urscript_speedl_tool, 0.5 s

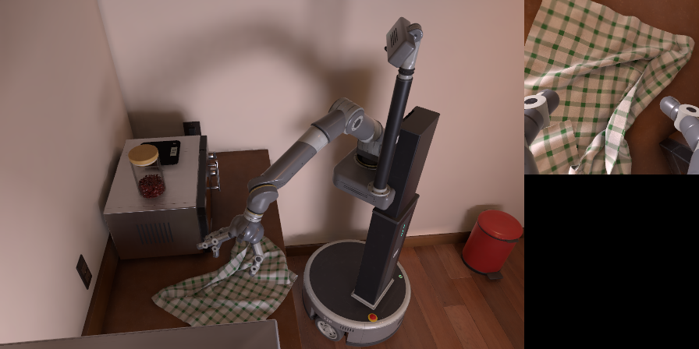R -109 1083 848, -36 88 -31, -89 -23 38, 114, tips 0 -71 176, 30 123 159, 0 66 178, -30 124 157. Camera 2166, -1 64 77, 100 1 0

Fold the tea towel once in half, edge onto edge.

speedl(in_tool([-0.059, -0.049, -0.008, 0.19, -0.24, -0.53]), a=5)
rq_move(109)
set_thumb([0.000, 0.020, -0.001])
set_index([0.000, 0.000, 0.000])
set_middle([0.000, -0.016, 0.000])
set_ring([0.000, 0.000, 0.000])
